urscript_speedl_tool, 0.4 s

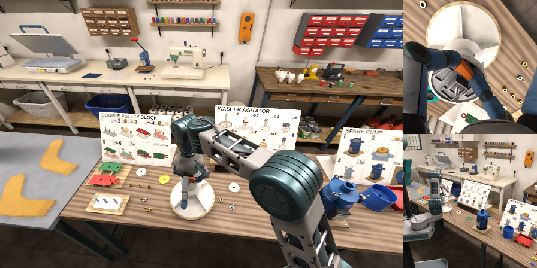R -44 560 366, 0 100 -1, -99 1 14, 22, tips 0 -29 156, 115 0 145, 0 12 150, -117 0 144. Base. Head 45 41. Camera 775, 0 66 75, 100 0 0

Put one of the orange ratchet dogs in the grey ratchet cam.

speedl(in_tool([0.000, 0.007, -0.002, 0.00, 0.00, 0.00]), a=5)
rq_move(233)
set_thumb([0.000, 0.013, -0.007])
set_index([-0.004, 0.000, 0.005])
set_middle([0.000, -0.028, -0.010])
set_ring([0.002, 0.000, 0.003])
set_base([0.000, 0.000, 0.000])
set_head([0.00, 0.00])
